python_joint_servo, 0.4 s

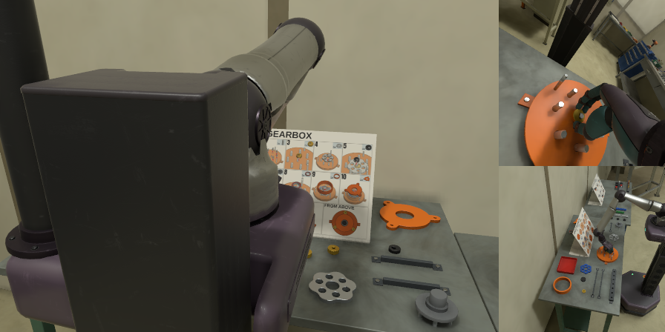R joints 5 80 30 78 -21 64 -146, 428 131 42, -1 0 -100, -99 12 1, 22, tips 13 26 124, 24 64 125, 6 64 125, -10 43 56, -22 41 51. Torso joints 915. Base. Camera -351 -159 586, 89 27 -36, 28 -96 -1
arm.servo_j([0.084, 1.401, 0.524, 1.355, -0.364, 1.125, -2.552])
arm.gripper.move(0.022)
arm.move_thumb(0.013, 0.026, 0.124)
arm.move_index(0.024, 0.064, 0.125)
arm.move_middle(0.006, 0.064, 0.125)
arm.move_ring(-0.010, 0.043, 0.056)
arm.move_little(-0.022, 0.041, 0.051)
torso.move(0.915)
base.move(0.000, 0.000, 0.000)

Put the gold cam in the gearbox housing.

arm.servo_j([0.081, 1.418, 0.520, 1.343, -0.368, 1.120, -2.555])
arm.gripper.move(0.008)
arm.move_thumb(0.016, 0.043, 0.119)
arm.move_index(0.022, 0.056, 0.123)
arm.move_middle(0.006, 0.057, 0.122)
arm.move_little(-0.021, 0.041, 0.052)
